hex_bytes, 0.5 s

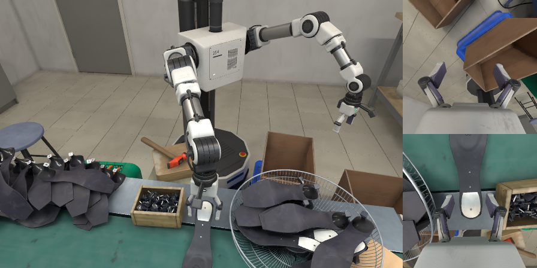R -5 649 469, -3 99 -16, -99 0 17, 67. L 627 688 948, 0 100 0, -81 0 -58, 96. Camera 716, -1 60 80, 100 2 0

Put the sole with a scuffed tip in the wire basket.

8068098BA8008008004C5800800800800800800000
